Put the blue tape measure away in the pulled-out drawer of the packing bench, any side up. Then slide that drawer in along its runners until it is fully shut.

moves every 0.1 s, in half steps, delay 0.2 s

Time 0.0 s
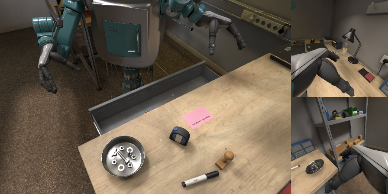C547 R431606370570562464454501411096t515488623i521606624m504606625e389632453 L568576378528562426405503468096t515512623i521394624m504394625e589533440

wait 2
L507502499501500502500
L517504499503498503500
L527508498502498506500e517512517
L534514498504498507500e522516524
L542518497506498508500e527524527
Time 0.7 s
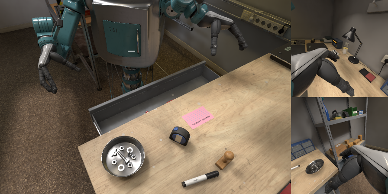C547 R431605370570562464454501411096t515488623i521606624m504606625e389632453 L571577378527563427406502467096t515512623i521394624m504394625e592535442

L547526495508498509500e533536527
L549534494507500512500e534544529
L548546492510504515500e534550529
L541554490511506517500e535560523
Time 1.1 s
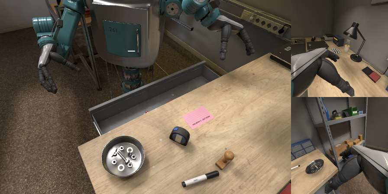C547 R430606370570562464454501411096t515488623i521606624m504606625e389632453 L580583377522569431406496466096t515512623i521394624m504394625e598542447

L531564485511512517500e531572516
L518572478513518515500e526574510
L502576470513522515500e520576499
L485576463511528514500e511580486
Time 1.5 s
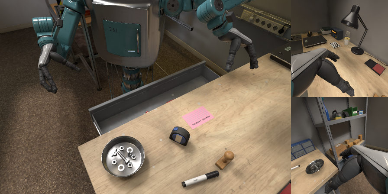C547 R431606370570562464454501411096t515488623i521606624m504606625e389632453 L587597374507577436404487474096t515512623i521394624m504394625e605556452

L467574457512534511500e507580477
L452570454509538508500e499568467
L437564451508540504500e493562459
L427556451506544501500e486552455
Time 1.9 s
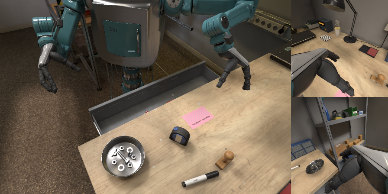C547 R431605370570562464454501411096t515488623i521606624m504606625e389632453 L580612366486582444402480495096t515512623i521394624m504394625e607573447

L421544451503544497500e482540453
L419534455501544494500e478534454
L422524458498542491500e476524455
L428518466497538490500e476514458
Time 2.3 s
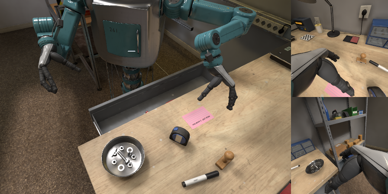C547 R431606370570562464454501411096t515488623i521606624m504606625e389632453 L563622356471584454405482526096t515512623i521394624m504394625e602582437

L436510469497532490500e478508461
L444506476498528491500e482502468
L458504483498522491500e485502476
L473500489498516494500e490498485
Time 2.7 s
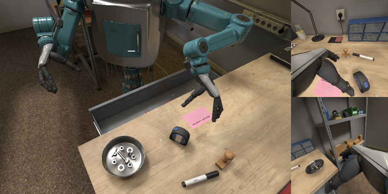C547 R430606370570562464454501411096t515488623i521606624m504606625e389632453 L548625349467586460414489549096t515512623i521394624m504394625e598585429

L484500493497508497500
L493500498499504498500
hold
hold
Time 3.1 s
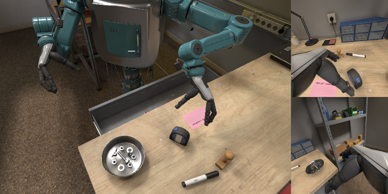C547 R430605370570562464454501411096t515488623i521606624m504606625e389632453 L544626348467586462417493556096t515512623i521394624m504394625e596585426

hold
L491522492500496500500t500496501i500504501m500505500
L481546487501492502500t500492503i500505502m500503501
L474564480501492502500t500499500i500501500m500502500
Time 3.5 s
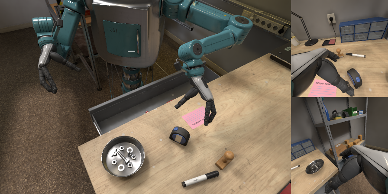C547 R430605370570562464454501411096t515488623i521606624m504606625e389632453 L544627347467586462417493555096t515511623i521395625m504395625e595585425

L473568476500494500500t500499500i500501500m500502500
L476566473
L483558475t500497500i500504500
L488542479t500492500i500509500m500506500
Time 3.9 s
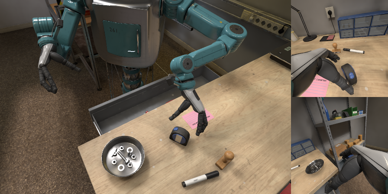C547 R431606370570562464454501411096t515488623i521606624m504606625e389632453 L539641342468586461415492551095t515508624i521399625m504398625e589592419

L491528486t500489500i500512500m500511500
L495514494i500512500m500512500
Lt500493499i500512500m500512500
Lt500490500i500499500m500512500
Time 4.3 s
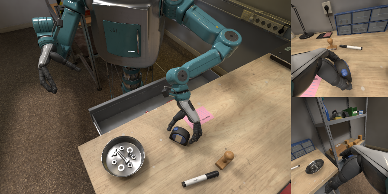C547 R430605370570562464454501411096t515488623i521606624m504606625e389632453 L537647339468586461415492551073t515497625i521411625m504408625e586595417

Lt500499500i500497500m500505500
Lt500492500i500505500m500501499
Lt501479499i500516499m500506499
Lt502465495i499524497m500511498
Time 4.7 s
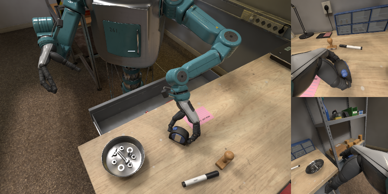C547 R430605370570562464454501411096t515488623i521606624m504606625e389632453 L536648339468586461415492551068t515496624i521412625m504413626e586595417

Lt502462494i499524497m500513498
Lt502462493i499525496m500514497
L502498499t502462493
L500482500
L498464501500498500500
L494448505
